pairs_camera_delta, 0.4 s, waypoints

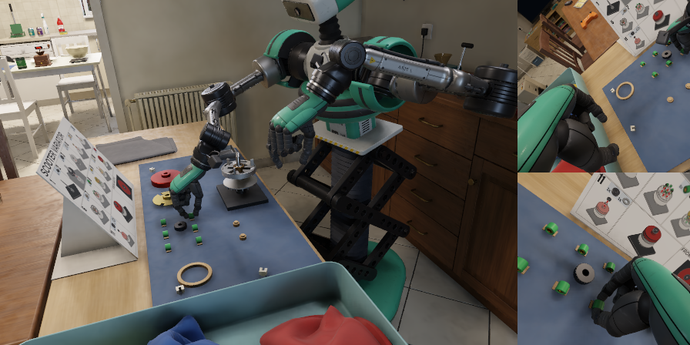R -185 109 1067, 12 89 44, -96 21 -16, 2, tips 15 34 124, 16 59 125, 6 43 74, -10 40 66, -21 39 60. L 63 -25 780, 6 90 43, 97 -15 17, 20, tips 15 -22 124, 15 -71 125, 6 -43 74, -10 -40 66, -21 -39 60. Base. Camera 572, -6 -90 -43

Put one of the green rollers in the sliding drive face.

R: position x=+9 y=-34 z=-2 rotation rx=+0.4 ry=-6.0 rz=-2.2 grip=-2 thumb thumb_x=+2 thumb_y=+10 thumb_z=-2 index index_x=+2 index_y=-9 index_z=-2 middle middle_x=+0 middle_y=+0 middle_z=-4 ring ring_x=+0 ring_y=+0 ring_z=-5 little little_x=+2 little_y=+0 little_z=-5 | L: grip=-1 thumb thumb_x=+0 thumb_y=+0 thumb_z=+0 index index_x=+0 index_y=+0 index_z=+0 middle middle_x=+0 middle_y=+0 middle_z=+0 ring ring_x=+0 ring_y=-1 ring_z=-1 little little_x=+0 little_y=+0 little_z=+0 | base forward=+0 left=+0 turn_left=+0.0
